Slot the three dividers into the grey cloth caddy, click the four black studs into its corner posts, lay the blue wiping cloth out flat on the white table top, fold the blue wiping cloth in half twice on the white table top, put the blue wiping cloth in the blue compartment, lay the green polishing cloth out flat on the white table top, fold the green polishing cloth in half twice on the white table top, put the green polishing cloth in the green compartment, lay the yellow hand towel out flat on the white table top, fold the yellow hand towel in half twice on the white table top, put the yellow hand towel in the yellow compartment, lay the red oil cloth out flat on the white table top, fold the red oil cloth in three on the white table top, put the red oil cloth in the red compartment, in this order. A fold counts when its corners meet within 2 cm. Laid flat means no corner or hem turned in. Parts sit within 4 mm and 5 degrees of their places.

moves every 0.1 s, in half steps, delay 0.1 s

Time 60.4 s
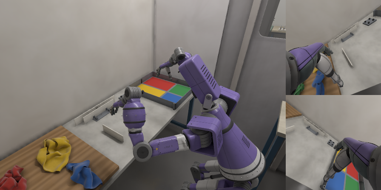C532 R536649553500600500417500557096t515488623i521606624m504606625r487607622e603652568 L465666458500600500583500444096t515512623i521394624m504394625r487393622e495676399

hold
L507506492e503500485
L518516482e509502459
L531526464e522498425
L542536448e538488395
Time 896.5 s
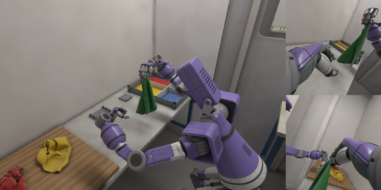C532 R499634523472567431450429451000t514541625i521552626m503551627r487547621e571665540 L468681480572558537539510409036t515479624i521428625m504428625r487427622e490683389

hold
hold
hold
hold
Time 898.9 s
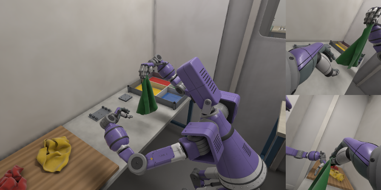C532 R499635523472567431450428451000t514541625i521552626m503551627r487547621e571665540 L474684484574553543546508411036t515479624i521428625m504428625r487427622e491686386

R500500500 L540518532503486485500
L542518534503486487500
L542516532503486487500
L537514527503486487500
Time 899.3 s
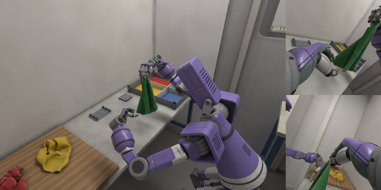C532 R499635523473567431450428451000t514541625i521552626m503551626r487547621e571665540 L483688492574544551556504417036t515479624i521428625m504428625r487427622e493690383

L531516522501488487500
L522512516500492492500
L510508508501496496500
L505502503
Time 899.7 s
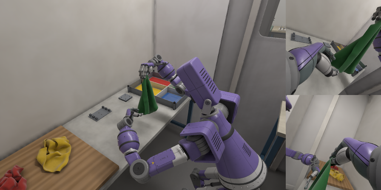C532 R499635523472567431450428451000t514541625i521552626m503551626r487547621e571665540 L489690497572537558563500422036t515479624i521428625m504428625r487427622e494692381

hold
hold
hold
hold
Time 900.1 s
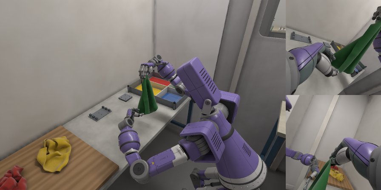C532 R499635523472567431450428451000t514541625i521552626m503551626r487547621e571665540 L490691497572536559563500422036t515479624i521428625m504428625r487427622e494693381

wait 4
L505502505
L511506512
L520510518
L528512523e498498509
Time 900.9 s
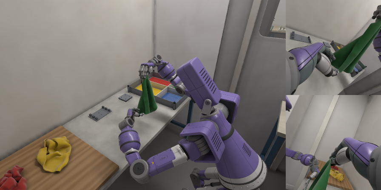C532 R499635523472567431450428451000t514541625i521552626m503551626r487547621e571665540 L491691498572536559563500422036t515479624i521428625m504428625r487427622e494693382

L530514524
L528514523
L530516524
L530516524
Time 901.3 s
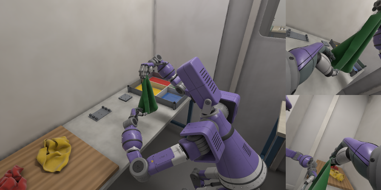C532 R499635523472567431450428451000t514541625i521552626m503551626r487547621e571665540 L497694503572536559563500422036t515479624i521428625m504428625r487427622e494693384

L524512517
L519508510
L510504506
hold
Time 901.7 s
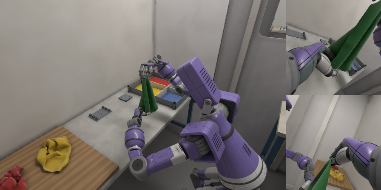C532 R499635523472567431450428451000t514541625i521552626m503551626r487547621e571665540 L503697507572536559563500422036t515479624i521428625m504428625r487427622e493694387

L500500500
hold
hold
hold
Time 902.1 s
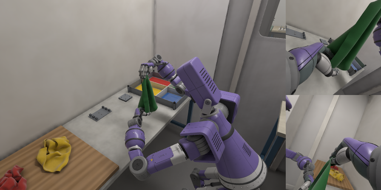C532 R499635523472567431450428451000t514541625i521552626m503551626r487547621e571665540 L503697508572536559563500422036t515479624i521428625m504428625r487427622e493694387

hold
hold
hold
hold
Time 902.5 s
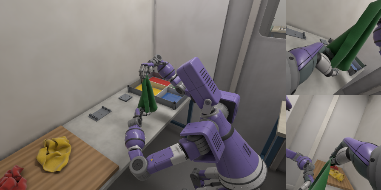C532 R499635523472567431450428451000t514541625i521552626m503551626r487547621e571665540 L503697508572536559563500422036t515479624i521428625m504428625r487427622e493694387

hold
hold
hold
hold
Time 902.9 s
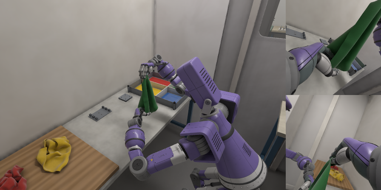C532 R499635523472567431450428451000t514541625i521552626m503551626r487547621e571665540 L503697508572536559563500422036t515479624i521428625m504428625r487427622e493694387

hold
Lt500499500i500501500r500504500
Lt500495499i500503499m500502499r500506500
L498500500t500498500i500502500m500502500r500502500
Lt500498500m500501500r500503500
Lt501493499i500504500m500502500
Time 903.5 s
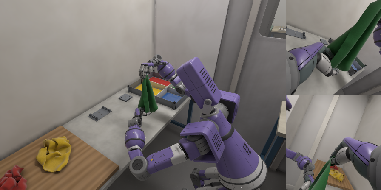C532 R499635523472567431450428451000t514541625i521552626m503551626r487547621e571665540 L503697508572536559563500422031t515476624i521430625m504429625r487431622e493694387

Lt500500501i500500501m500501500r500501500
Lt500494499i500504499m500503499r500503500
Lt499503501i500499500m500501500r500498500
Lt500498500i500503500m500504500r500501500
Lt500498500i500502500m500500501r500503500
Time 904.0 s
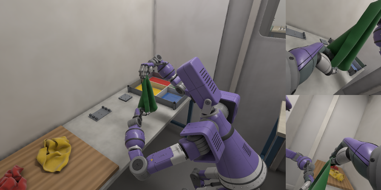C532 R499635523472567431450428451000t514541625i521552626m503551626r487547621e571665540 L503697508572536559563500422026t515473624i521432625m504432625r487433622e493694387

Lt500498500i500501500m500501500r500501500
L502500500t500497500i500502500m500501500
Lt500493498i500504499m500503499r500503500
L500500500t500497500i500504500m500505500
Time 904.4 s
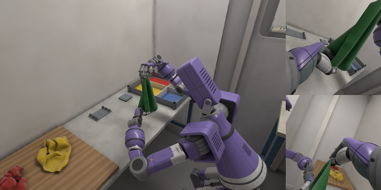C532 R499635523472567431450428451000t514541625i521552626m503551626r487547621e571665540 L503697508572536559563500422021t515470624i521435625m504434625r487434622e493694387

L498500500t500501500i500501500m500502500
Lt500498500i500501500r500501500
Lt500501500i500501500m500501500
Lt500497500i500502500
Lt501492498i500505499m500503499
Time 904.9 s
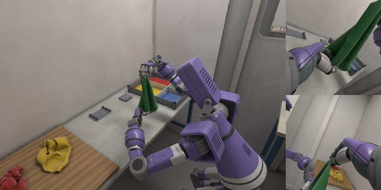C532 R499635523472567431450428451000t514541625i521552626m503551626r487547621e571665540 L503697508572536559563500422014t515467624i521438625m504436625r487438622e493694387

Lt500501500i500500501m500501500
Lt500502500i500499500m500499500r500503500
Lt500498500i500501500m500501500r500505500
Lt499502501i500502500m500501500r500503500
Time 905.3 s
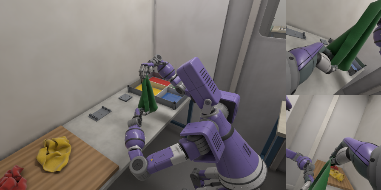C532 R499635523472567431450428451000t514541625i521552626m503551626r487547621e571665540 L503697508572536559563500422012t516465623i521439625m504438625r487439622e493695387

Lt499499501i500503500m500504500
Lt500499500m500501500r500502500
Lt501490497i500505498m500502499r500503500
Lt501500500i500499500m500499500r500501500
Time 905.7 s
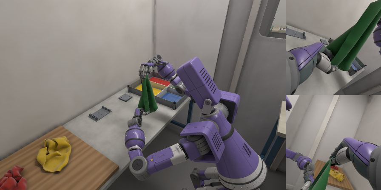C532 R499635523472567431450428451000t514541625i521552626m503551626r487547621e571665540 L503697508572536559563500422008t515465624i521442625m504441625r487442622e493695387

Lt500496499i500502499m500501500r500502500
Lt500493498i500504499m500503500
Lt501487496i499508498m500504499
Lt499505502i500497502m500500501r500497500
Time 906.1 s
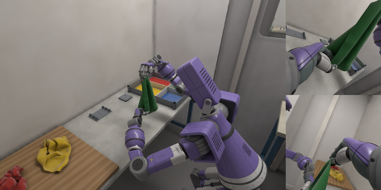C532 R499635523472567431450428451000t514541625i521552626m503551626r487547621e571665540 L503697508572536559563500422001t516459622i521445624m504442624r487445622e493695387

Lt500501501i500499500m500499501r500501500
Lt501495499i500504499m500501500r500502500
Lt502486495i500508497m500504498r500504500
L498500498i500508497m500505498
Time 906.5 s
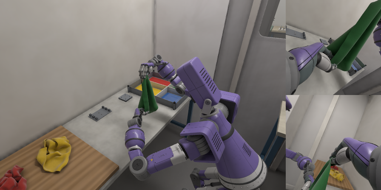C532 R499635523472567431450428451000t514541625i521552626m503551626r487547621e571665540 L503697508572536559563500422000t515459623i521444625m504443625r487445622e493694387

Lt501488495
Li499508497
hold
hold
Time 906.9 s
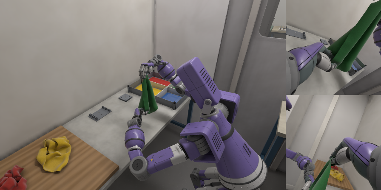C532 R499635523472567431450428451000t514541625i521552626m503551626r487547621e571665540 L502697507572536559563500422000t515457623i522445625m504446624r487448622e493695387

hold
hold
hold
hold
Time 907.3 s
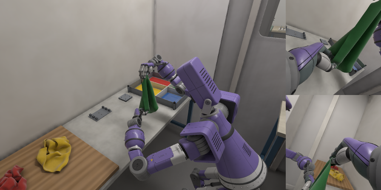C532 R499635523472567431450428451000t514541625i521552626m503551626r487547621e571665540 L502697507572536559563500422000t515457623i521445625m504446624r487448622e493695387

hold
hold
hold
hold
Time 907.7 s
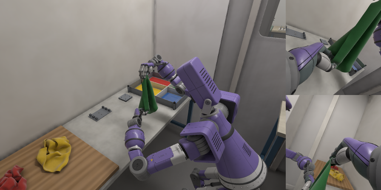C532 R499635523472567431450428451000t514541625i521552626m503551626r487547621e571665540 L502697507572536559563500422000t515456622i521445625m504446624r487448622e493695387

hold
hold
hold
hold
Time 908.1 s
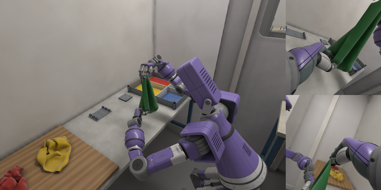C532 R499635523472567431450428451000t514541625i521552626m503551626r487547621e571665540 L502697507572536559563500422000t515456622i521445625m504446624r487448622e493695387

hold
hold
hold
hold
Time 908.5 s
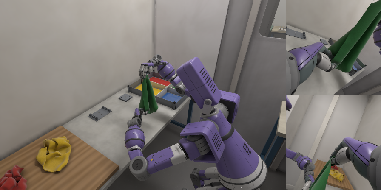C532 R499635523472567431450428451000t514541625i521552626m503551626r487547621e571665540 L502697507572536559563500422000t515456622i521445625m504446624r487448622e493695387

hold
hold
R496500511500506502500 L489496498499498506500
R495502522500514502500 L475490497499494515500
R493504532503522503500 L460482497499490523500r500501500
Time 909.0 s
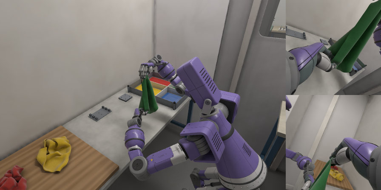C532 R499635524471567431450428452000t514541625i521552626m503551626r487547621e572665541 L501697507571537559563501423000t515456622i521445625m504446624r487448622e493694387

R490506539503528505500 L452478496500488527500
R491508541503530505500 L446474496498488529500
R490510539505530503500 L446474498499488531500
R490510537505530503500 L451474501499488531500
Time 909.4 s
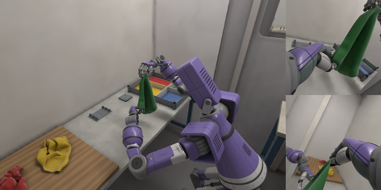C532 R496636532456567440444428460000t514541625i521552626m503551627r487547621e576669544 L491693507558551564568513428000t515456622i521445625m504446624r487449622e492689386

R488510538503532505500e531522518 L453476502498488529500
R486512538503532505500 L453474502500488529500
R487512536503530503500 L451472503501488531500
R485516534503530503500 L450468505499486531500
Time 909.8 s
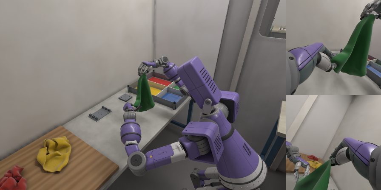C532 R493638541442567454438427472000t515541625i521552626m503551627r487547621e583674548 L479688507539562568570528434000t515456622i521445625m504446624r487449622e491685387

R483514533505530505500 L452466507498486529500
R481516533505532505500 L452464507499488531500e492480512
R482516531503532505500 L452466505499488531500
R480518529503530505500 L452466505501488531500
